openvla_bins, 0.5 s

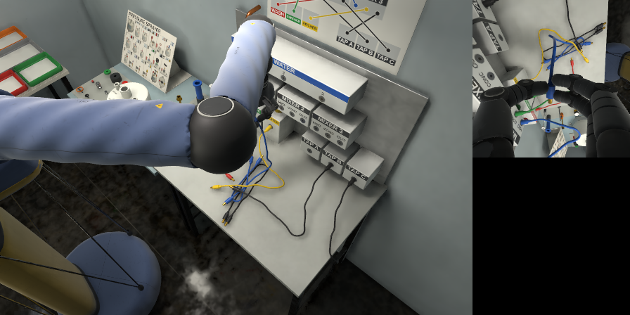R 68 -120 1153, 3 53 85, -88 41 -23, 6, tips 0 -16 159, 15 10 161, -15 15 160. Base. Camera 1961, -6 -60 -80

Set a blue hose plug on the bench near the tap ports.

131 125 126 127 128 130 0 128 128 128 128 128 128 128 128 128 128 128 128
